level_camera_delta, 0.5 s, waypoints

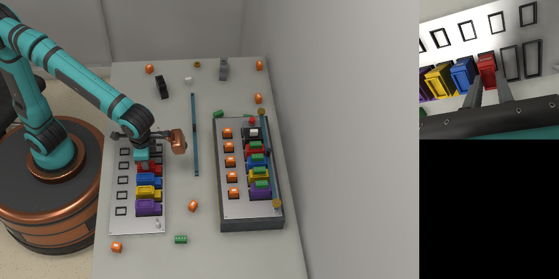R -214 1261 830, 1 100 0, -6 0 100, 24. Camera 1338, 0 81 59, 100 0 0

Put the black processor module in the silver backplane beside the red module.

R500498501500500500518
